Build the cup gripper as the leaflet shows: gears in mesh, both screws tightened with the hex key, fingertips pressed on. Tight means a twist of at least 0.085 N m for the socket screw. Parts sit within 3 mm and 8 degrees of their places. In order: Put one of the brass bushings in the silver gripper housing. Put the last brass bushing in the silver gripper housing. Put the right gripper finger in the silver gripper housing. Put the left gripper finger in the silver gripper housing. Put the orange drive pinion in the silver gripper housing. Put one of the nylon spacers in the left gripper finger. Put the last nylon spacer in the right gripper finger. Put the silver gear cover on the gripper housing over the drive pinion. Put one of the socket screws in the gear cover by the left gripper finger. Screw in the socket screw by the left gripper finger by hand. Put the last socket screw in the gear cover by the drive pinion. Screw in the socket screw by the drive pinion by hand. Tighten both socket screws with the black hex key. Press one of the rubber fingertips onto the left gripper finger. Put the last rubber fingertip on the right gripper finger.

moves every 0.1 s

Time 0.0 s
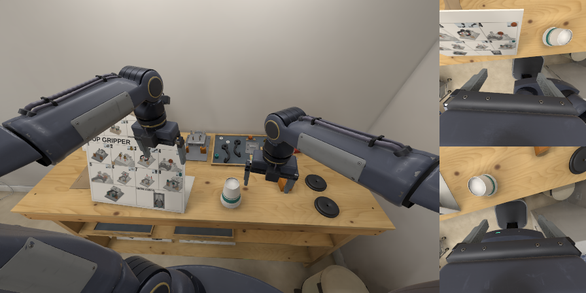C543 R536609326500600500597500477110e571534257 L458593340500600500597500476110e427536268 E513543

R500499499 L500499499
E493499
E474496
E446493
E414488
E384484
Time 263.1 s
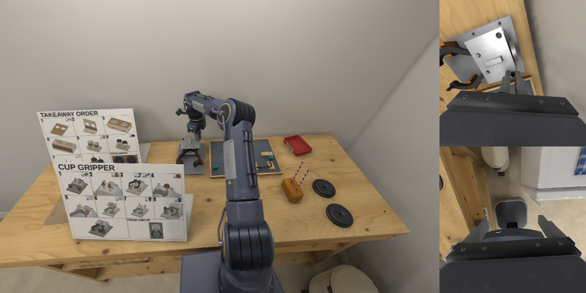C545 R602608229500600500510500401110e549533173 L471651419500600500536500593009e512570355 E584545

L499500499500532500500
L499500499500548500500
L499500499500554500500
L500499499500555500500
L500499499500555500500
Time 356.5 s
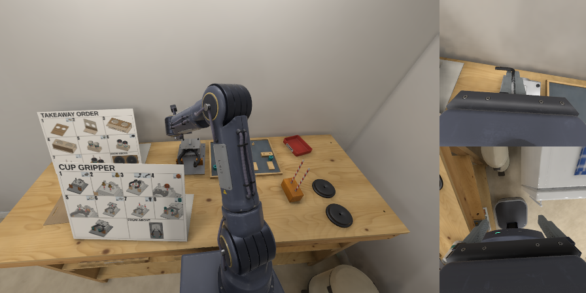C545 R602608229500600500510500401110e549533173 L451636419489570571599500515005e504549335 E584545

L500504498499504500500
L500503498499504501500
L500503499498503500500
L500504498499503500500
L500503498499503500500
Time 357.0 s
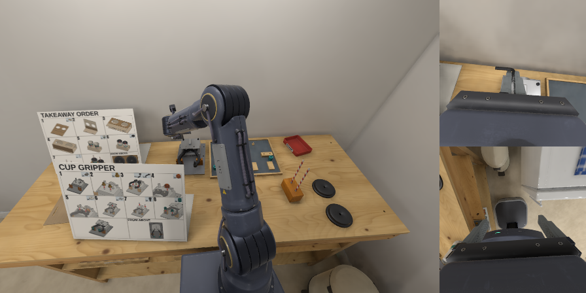C545 R602608229500600500510500401110e549533173 L451636419493570571600500509005e503549336 E584545

L500503498499503500500
L500503499498503500500
L500504498499504500500
L500504498499504500500
L500503498499503500500
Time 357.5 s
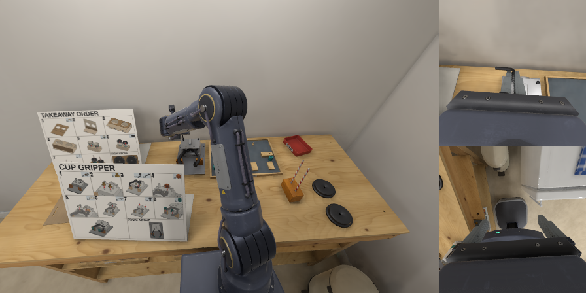C545 R602608229500600500510500401110e549533173 L451636419498570572600500503005e501550336 E584545

L500503499498503500500
L500504498499503500500
hold
hold
L500503499498500500500
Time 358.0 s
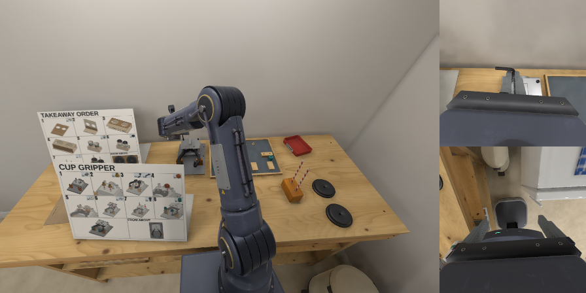C545 R602608229500600500510500401110e549533173 L451636419500569572600500499005e501550337 E584545

hold
hold
hold
L500504498499501500500
L500503498499502500500
L500503498499503500500
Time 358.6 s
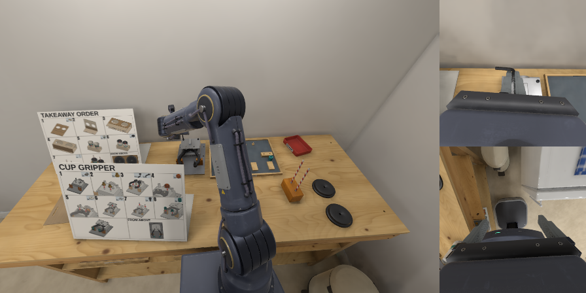C545 R602608229500600500510500401110e549533173 L451636419501570572600500498005e500551337 E584545

L500503499498503500500
L500504498499503500500
L500503498499504500500
L500503498499504500500
L500504499498503500500
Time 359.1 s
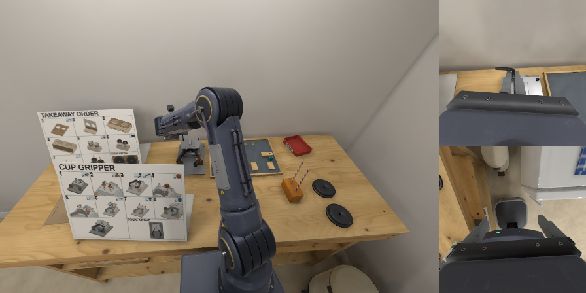C545 R602608229500600500510500401110e549533173 L451636419505570572600500492005e499552337 E584545

L500504498499503500500
L500503498499503500500
L500503498499504500500
L500503499498504500500
L500504498499503500500
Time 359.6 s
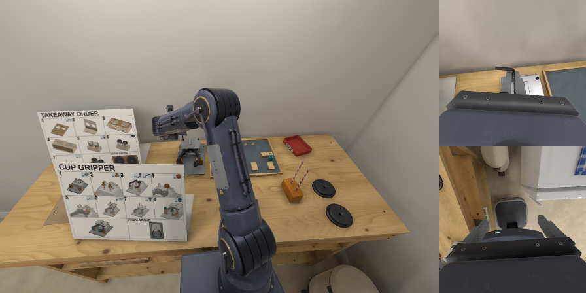C545 R602608229500600500510500401110e549533173 L451636419510570571599500486005e498553338 E584545

L500503498499503500500
L499503499499504500500
L500503499498504500500
L500504498499503501500
L500503499499503501500
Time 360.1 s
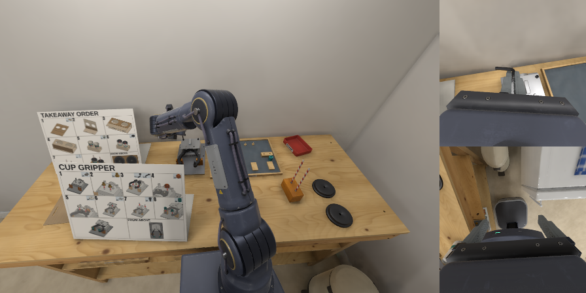C545 R602608229500600500510500401110e549533173 L451636419514570570598500480005e497554339 E584545

L500503498499503500500
L500503498499504500500
L500503499499504500500
L500503498499503500500
L500503498499503500500
